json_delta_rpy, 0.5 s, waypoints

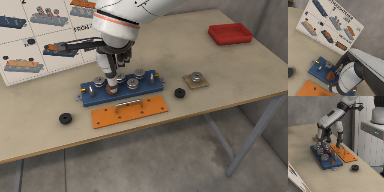R 638 276 74, 0 0 -100, 100 -8 0, 38, tips 21 24 177, 22 104 178, 9 62 106, -14 57 94, -31 56 84. Camera 139 359 507, 65 -25 -72, -36 -93 0

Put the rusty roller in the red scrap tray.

{"arm": {"position": {"x": 0.4, "y": -0.2, "z": -15.4}, "rotation": {"roll": 0.0, "pitch": -0.1, "yaw": 0.0}, "grip": 0.19, "thumb": {"thumb_x": -0.1, "thumb_y": 9.8, "thumb_z": -1.2}, "index": {"index_x": 0.1, "index_y": -6.6, "index_z": -1.2}, "middle": {"middle_x": 0.0, "middle_y": 0.0, "middle_z": -1.9}, "ring": {"ring_x": 0.0, "ring_y": 0.2, "ring_z": -1.7}, "little": {"little_x": 1.0, "little_y": 0.0, "little_z": 0.0}}}
